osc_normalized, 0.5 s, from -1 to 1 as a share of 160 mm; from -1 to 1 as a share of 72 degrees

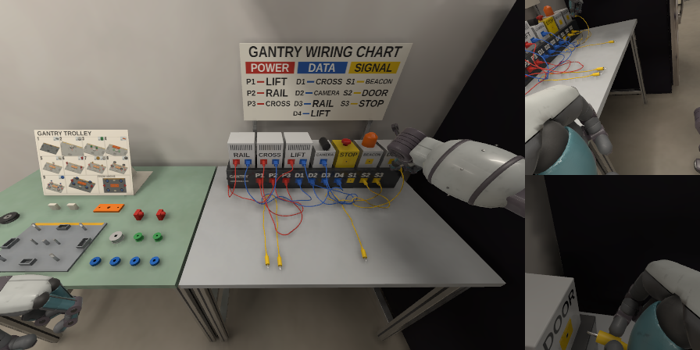R 853 -595 140, 50 -5 -87, -11 -99 -1, 0, tips 25 43 134, 27 70 136, 8 56 78. L 301 409 144, -22 -14 -97, -51 86 0, 12, tips 24 -35 133, 26 -81 136, 9 -54 93. Base. Head 0 37. Camera 205 0 601, 80 0 -60, 0 -100 0

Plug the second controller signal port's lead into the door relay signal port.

[0.037, 0.006, 0.004, -0.002, 0.151, 0.024, 1.00, 0.000, 0.000, 0.000, 0.000, 0.000, 0.000, 0.000, 0.000, 0.007, 0.000, 0.000, 0.000, 0.000, 0.000, 0.000, 0.80, 0.000, 0.000, 0.000, 0.000, 0.000, 0.000, 0.000, 0.000, 0.000, 0.000, 0.000, 0.000, 0.000, 0.000]
